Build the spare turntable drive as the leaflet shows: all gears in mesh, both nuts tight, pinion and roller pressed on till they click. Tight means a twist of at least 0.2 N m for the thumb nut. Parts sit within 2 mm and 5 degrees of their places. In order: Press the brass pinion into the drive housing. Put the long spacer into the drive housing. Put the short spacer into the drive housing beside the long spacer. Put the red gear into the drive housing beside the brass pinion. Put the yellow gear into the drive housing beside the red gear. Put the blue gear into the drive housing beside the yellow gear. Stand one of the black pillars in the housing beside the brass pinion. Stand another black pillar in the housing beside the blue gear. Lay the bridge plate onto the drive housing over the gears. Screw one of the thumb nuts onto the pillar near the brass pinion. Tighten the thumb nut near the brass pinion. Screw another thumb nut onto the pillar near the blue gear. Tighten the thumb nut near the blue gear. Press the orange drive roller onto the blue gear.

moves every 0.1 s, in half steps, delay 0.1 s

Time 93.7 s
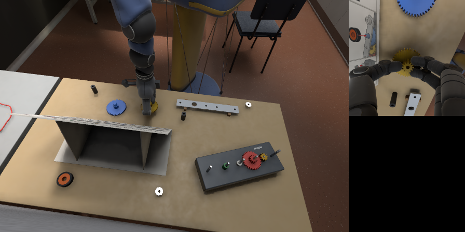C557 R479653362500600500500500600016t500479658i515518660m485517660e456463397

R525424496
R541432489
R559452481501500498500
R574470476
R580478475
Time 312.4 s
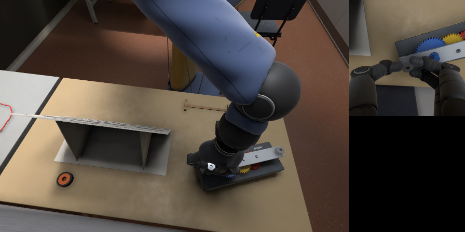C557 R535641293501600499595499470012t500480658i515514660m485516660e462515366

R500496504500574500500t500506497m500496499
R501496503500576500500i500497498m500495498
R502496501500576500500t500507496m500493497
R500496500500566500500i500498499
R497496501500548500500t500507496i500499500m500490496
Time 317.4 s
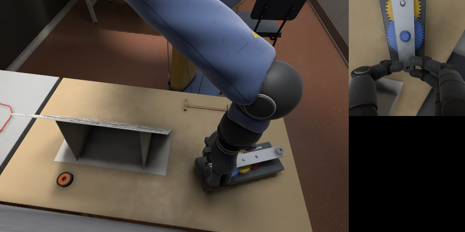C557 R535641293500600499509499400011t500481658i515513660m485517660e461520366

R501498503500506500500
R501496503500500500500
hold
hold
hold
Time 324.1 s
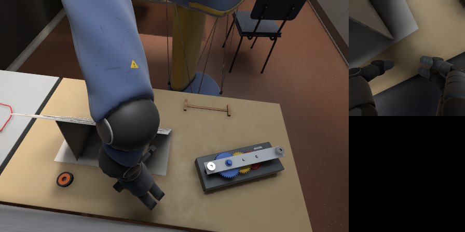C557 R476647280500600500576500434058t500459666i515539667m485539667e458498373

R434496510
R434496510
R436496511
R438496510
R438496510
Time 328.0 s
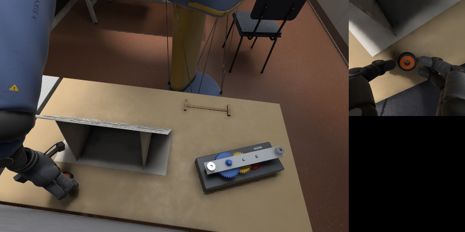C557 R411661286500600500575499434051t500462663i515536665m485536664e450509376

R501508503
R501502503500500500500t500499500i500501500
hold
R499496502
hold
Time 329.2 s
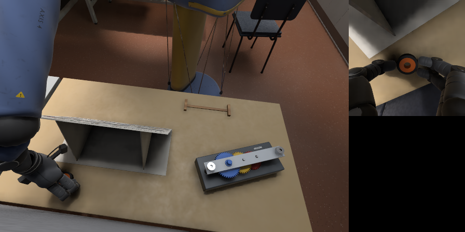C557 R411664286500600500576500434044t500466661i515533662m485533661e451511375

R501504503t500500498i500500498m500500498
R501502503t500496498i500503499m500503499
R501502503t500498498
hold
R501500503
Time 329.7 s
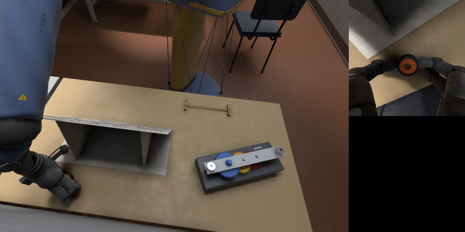C557 R411666286500600500575500434048t500464659i515534660m485534660e451512375

hold
R501496503
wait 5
R502498501t500502500i500499500m500498500
Rt500505500i500495500m500495500
hold
R501498503i500495500m500495500
Rt500501500i500500501m500500501
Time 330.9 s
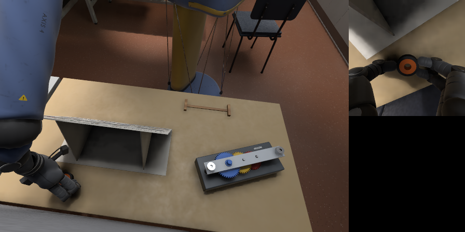C557 R411666286500600500576500434042t500467659i515531660m485531660e451512375

Rt500504499i500499500m500498500
Rt500507498i500497499m500496499
Rt500509497i500495498m500494498
Ri500494498
Rm500493498
Ri500494498
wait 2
R502488504t500509496i500492497m500492497
R503476506
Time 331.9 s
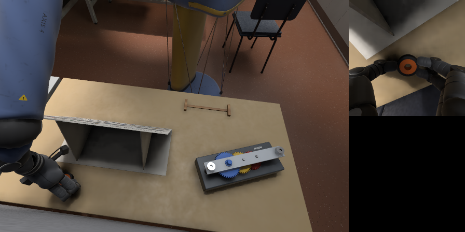C557 R411665286500600500576500434039t500469658i515530660m485531660e451512375

R503460506m500491497
R509450505t500509497
R524444502
R539444500
R559456498
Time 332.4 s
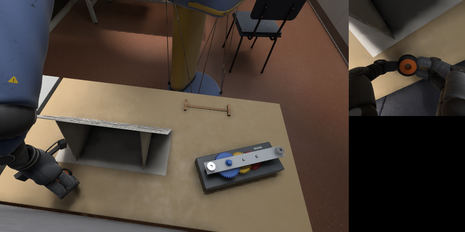C557 R416653287500600500576500434039t500469658i515530660m485531660e451501379

R575474495
R585486494
R587492493
R587494493
R585494494
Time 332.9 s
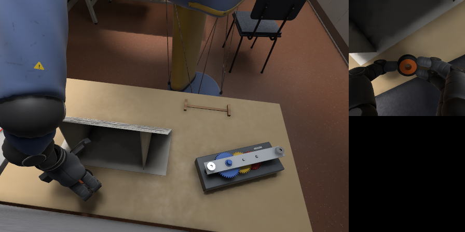C557 R441650284499600500575500434039t500469658i515530660m485531660e453497378

R585492494
R586494492
R587496490
R588496491
R587494493
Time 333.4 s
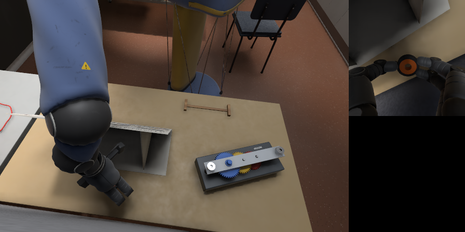C557 R462649282499600500575500434039t500469658i515530660m485531660e455498376

R586490495
R584488496
R584490496
R585488494
R586486495
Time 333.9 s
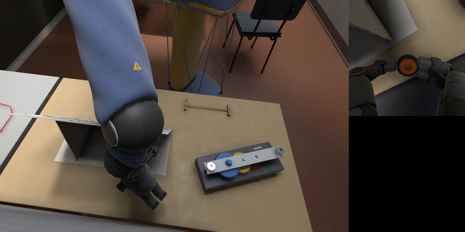C557 R485647279500600500575500434039t500469658i515530660m485531660e458503372

R585478497
R583472500e518528478
R576464500
R573460501500502500500
R576458500501512498500
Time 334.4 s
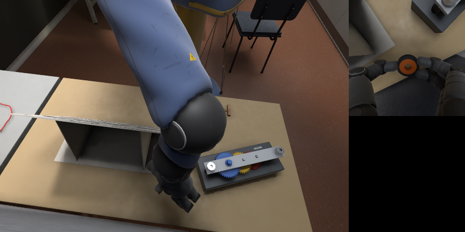C557 R509639278500600500574500433039t500469658i515530660m485531660e461507368

R576460500501524498500
R577460503500532500500
R577462510500534500500e516552477
R575468523500534500500e521526480
R571476537500534500500e522498485
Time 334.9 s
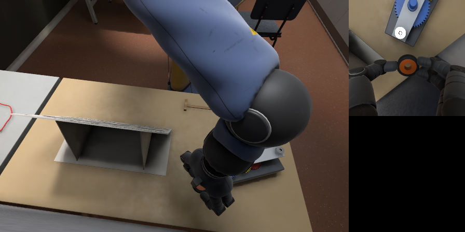C557 R530630281500600500551500414039t500469658i515530660m485531660e465514364

R570484548500534500500e525476489
R565490554501534498500e526466492
R560498556501532498500e527464493
R554502550499528497500e520482493
R544512540501516498500e511512490
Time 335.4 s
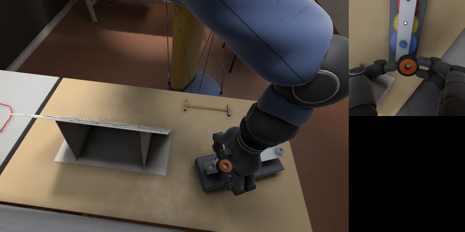C557 R545630293499600499526500403039t500469658i515530660m485531660e471504363

R534520529e504528489
R521522519501500498500
R513518510
R506508506
R501500505
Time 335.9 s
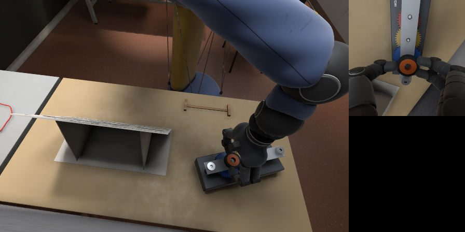C557 R551635296500600500523500403039t500469658i515530660m485531660e472509360

hold
hold
R498498503
R497502505498500499500
R495504504
R495504504497500501500
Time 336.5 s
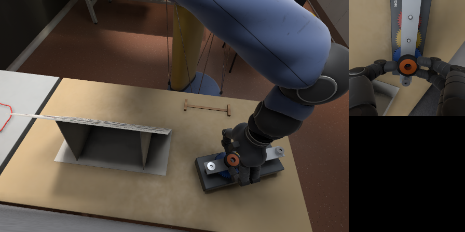C557 R551636297500600500524500403039t500469658i515530660m485531660e471510361

R498504503
R498502503
R499500502
hold
hold
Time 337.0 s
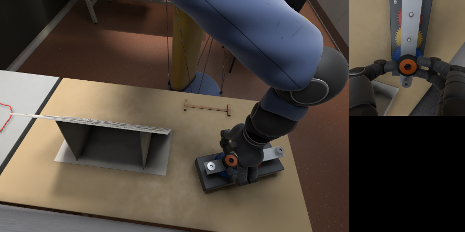C557 R550637297500600499524499403039t500469658i515530660m485531660e471510361

hold
R500496504
hold
R500496504
hold
R500498504
hold
R498500503
R498500503
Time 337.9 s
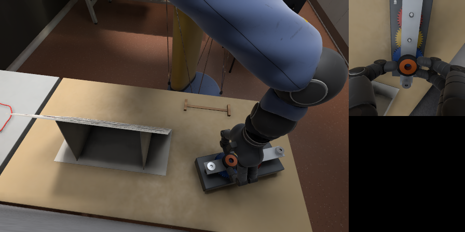C557 R550638297500600499524499403039t500469658i515530660m485531660e471511361

R500500504
R500500504
R500500504
R500500504
R498500503
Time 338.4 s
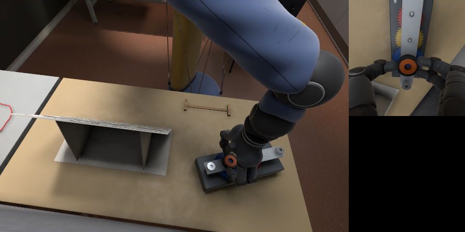C557 R550639297500600499524499403039t500469658i515530660m485531660e471511360

R498500503
R500500504
R500500504
R500500504
R500500504
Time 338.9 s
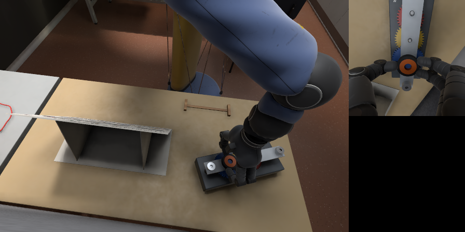C557 R550640297500600499524499403039t500469658i515530660m485531660e471512360

hold
R498498503
R498498503
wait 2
Rt500512496i500489496m500489495
R500498504m500488495
hold
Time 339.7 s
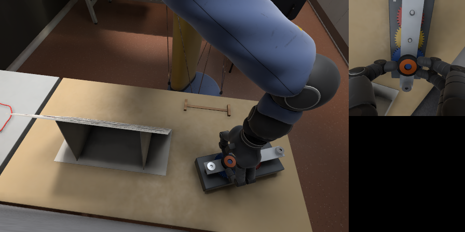C557 R550641297500600499524499403039t500469658i515530660m485531660e471512360

R498500503i500488496
hold
R500500504
R500502504
hold
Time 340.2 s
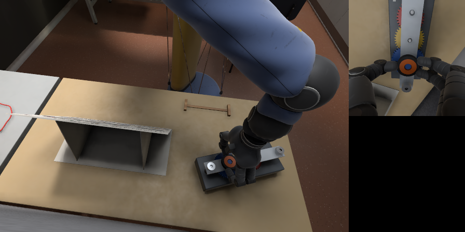C557 R550641297500600499524499403038t500469658i515530660m485531659e471513360

R500502504
hold
R500504504
hold
R498506503
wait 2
R497502505
R497500505
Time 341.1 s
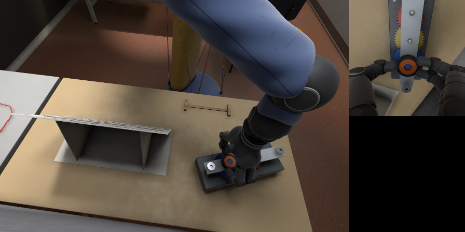C557 R550641297500600499524499403038t500469658i515530659m485530659e471513360

R498498503
R500496504
hold
R498494503
hold
R500492504
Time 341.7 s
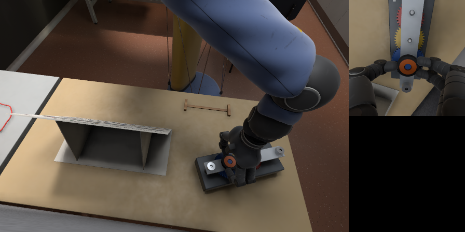C557 R550641297500600499524499403038t500469659i515529659m485530659e471513360

hold
hold
hold
R499496502
R499498502t500513495
hold
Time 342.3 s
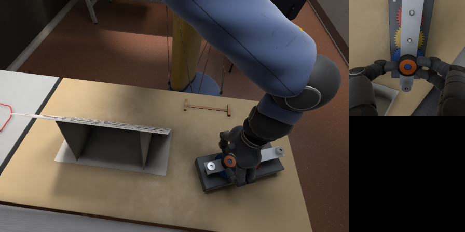C557 R550641297500600499524499403038t500469659i515529660m485530659e471513360

R499498502
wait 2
R498498503t500510496i500492497m500491497
Rt500503499i500497499m500497499
Rt500499500i500501500m500501500
Rt500498500i500502500m500502500
Rt500497500i500503500m500503501
Rt500496501i500504501m500504503
Rt500492507i500507506m500507509
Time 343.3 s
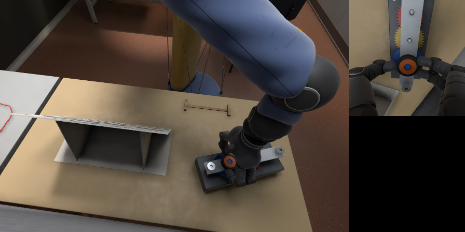C557 R550641297500600499524499403045t500466659i515533660m485534660e471513360

Rt500494506i500507507m500505506
Ri500504505
hold
hold
R501496503
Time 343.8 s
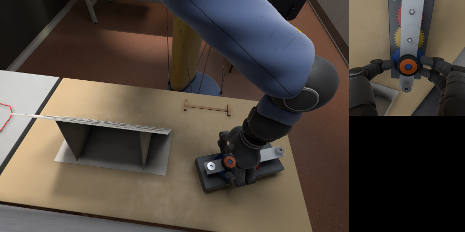C557 R550641297500600499524499403056t500460665i515539666m485539666e471513360

hold
hold
R498494503
R498488503
R500478504
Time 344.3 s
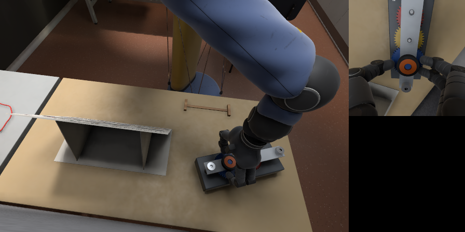C557 R550640297500600499524499403056t500460665i515539666m485539666e471513360

R500468504
R500460504e502478504
R497450510
R494442515
R487446530
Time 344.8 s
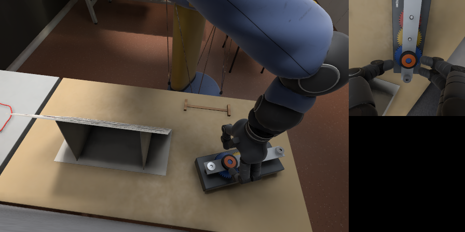C557 R550628299500600498524498403056t500460665i515539666m485539666e470504363

R481454544
R477468556
R475480559
R473488563
R472492564
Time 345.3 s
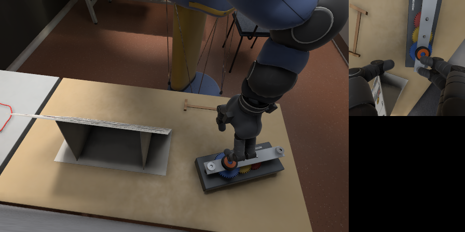C557 R544622312500600498524498403056t500460665i515539666m485539666e463492372

R475492562
R478490557e486466529
R481492549
R481492540
R486494531
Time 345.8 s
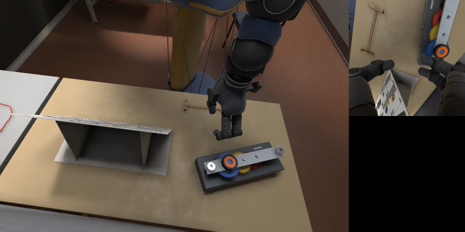C557 R538621326500600498524498403056t500460665i515539666m485539666e458483381

R492494521
R496496514
hold
R499496502
hold
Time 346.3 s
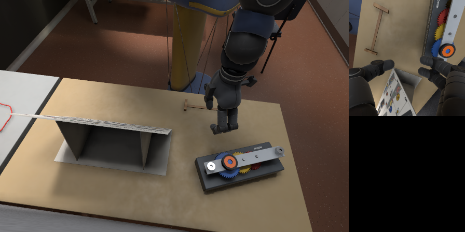C557 R537621328500600499524499403056t500460665i515539666m485539666e457481383

hold
hold
hold
hold
hold
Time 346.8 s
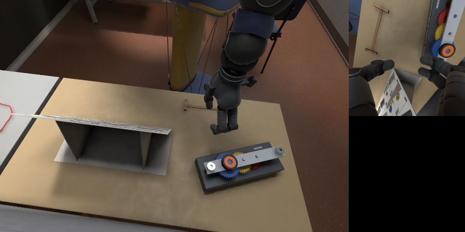C557 R537621328500600499524499403056t500460665i515539666m485539666e457481383

hold
hold
hold
hold
hold
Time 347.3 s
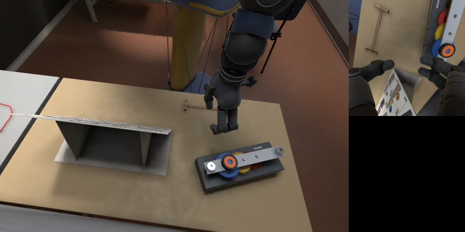C557 R537621328500600499524499403056t500460665i515539666m485539666e457481383

done
